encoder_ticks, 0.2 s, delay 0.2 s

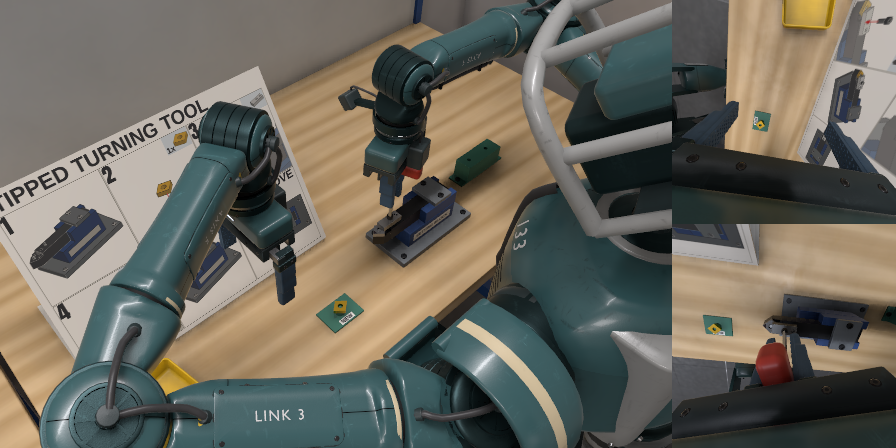R joints 100 19 -84 108 -78 96 -110, 366 -14 134, 0 0 -100, 33 -94 0, 17. L joints 121 59 -100 120 -68 97 -30, 365 237 176, 0 0 -100, 100 -1 0, 110. Torso joints 329. Base. Camera -57 495 785, 49 -46 -74, -68 -73 1
3184,2265,1091,3272,1158,3139,797,17,3428,2724,905,3409,1274,3148,1703,110,329,0,0,2048

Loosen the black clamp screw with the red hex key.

3170,2264,1111,3273,1152,3155,448,0,3428,2724,905,3410,1274,3149,1704,110,329,0,0,2048
